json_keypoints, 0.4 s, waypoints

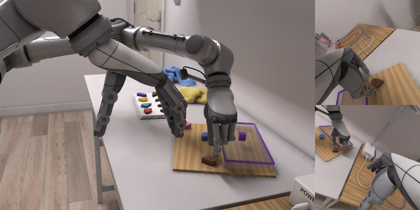R 503 -329 1022, 0 0 -100, 100 0 0, 104, tips 9 -10 133, 25 112 135, 7 113 135, -11 113 131. L 711 -127 861, -1 -3 -100, 5 100 -3, 22, tips 14 -24 134, 16 -78 135, 7 -47 80, -11 -44 71. Base. Camera 469 -774 1235, 14 92 -37, 99 -14 2
{"right": {"points": [503.7, -329.2, 1142.3, 441.6, -329.1, 1022.5, 565.3, -328.6, 1022.2], "thumb": [8.8, -9.9, 133.1], "index": [24.9, 112.3, 134.9], "middle": [6.5, 112.7, 135.3], "ring": [-11.4, 113.1, 131.3]}, "left": {"points": [712.5, -123.4, 980.5, 712.6, -106.2, 860.0, 710.3, -148.1, 861.3], "thumb": [14.2, -24.1, 134.1], "index": [16.4, -77.8, 135.2], "middle": [6.8, -46.7, 80.2], "ring": [-10.6, -43.6, 71.1]}, "base": [0.0, 0.0, 0.000]}

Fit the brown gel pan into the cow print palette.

{"right": {"points": [503.8, -329.3, 1142.4, 441.6, -329.1, 1022.5, 565.3, -328.6, 1022.2], "index": [24.9, 112.2, 134.9], "ring": [-11.4, 113.0, 131.4]}, "left": {"points": [711.5, -120.8, 948.8, 712.7, -104.5, 828.1, 710.9, -146.2, 829.7], "thumb": [14.4, -24.2, 134.1], "index": [16.1, -77.7, 135.8], "middle": [6.8, -46.8, 80.4], "ring": [-10.6, -43.6, 70.4]}}
